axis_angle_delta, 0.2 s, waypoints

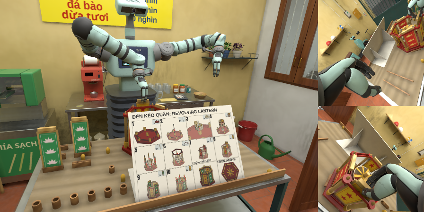R 386 -36 231, 1 -2 -100, 100 -7 2, 7, tips 13 26 104, 18 46 105, 4 46 105. L 410 367 350, 0 0 -100, -87 50 0, 29, tips 12 -19 104, 17 -60 106, 3 -60 105. Base. Camera 1237 -321 510, -87 38 -33, 39 92 3

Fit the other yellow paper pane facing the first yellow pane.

right position: -0.1 -0.1 -0.3; gripper: 0.0; thumb: 0.1 1.1 -0.3; index: 0.0 -0.6 -0.2; middle: 0.0 -0.3 -0.2
left rotation: 0.52 0.86 0.00 0.1; gripper: 2.9; thumb: 0.0 0.0 0.0; index: 0.0 0.0 0.0; middle: 0.0 0.1 0.0
